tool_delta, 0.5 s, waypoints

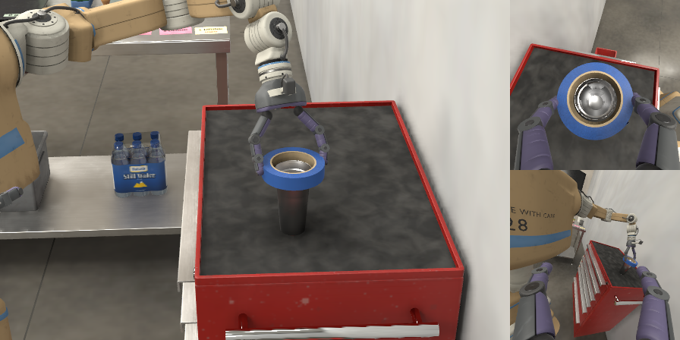R -389 597 957, 28 16 95, 91 -35 -21, 126, tips 0 -74 146, 0 74 147. L 56 741 1321, 17 82 -54, -95 0 -30, 102, tips 0 60 147, 0 -59 147. Camera 880, -1 50 87, 100 1 0

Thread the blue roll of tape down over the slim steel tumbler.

R500500500500500500500 L469500539500500500485t500472500i500543496
